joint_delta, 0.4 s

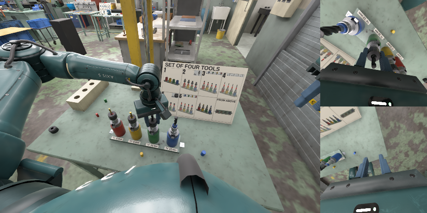R joints 114 67 -89 108 -73 109 -129, 394 -323 1103, 0 -1 -100, -12 -99 1, 31. L joints 96 36 -100 119 -89 82 114, 372 103 931, 0 0 -100, -53 85 0, 33. Torso joints 379. Base. Head 12 46. Camera 108 17 1308, 68 14 -72, 21 -98 0

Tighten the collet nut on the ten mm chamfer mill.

R503498502497503504500500 L502499503499508504001491 T497 B500500500 E500500
